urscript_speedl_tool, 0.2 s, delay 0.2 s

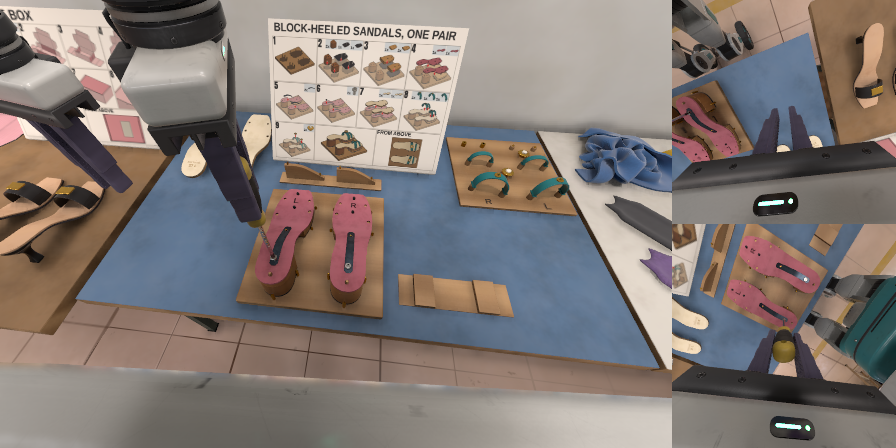R -104 232 201, 0 100 0, 23 0 -97, 32. L -343 288 285, 0 100 0, -95 0 31, 19. Head 3 55. Camera 468, 0 82 57, 100 0 0

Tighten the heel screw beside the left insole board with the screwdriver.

speedl(in_tool([0.000, 0.000, -0.011, 0.00, 0.00, 0.00]), a=5) # right
rq_move(255) # right
speedl(in_tool([0.000, 0.000, 0.000, 0.00, 0.00, 0.00]), a=5) # left
rq_move(217) # left
set_head([0.00, 0.00])
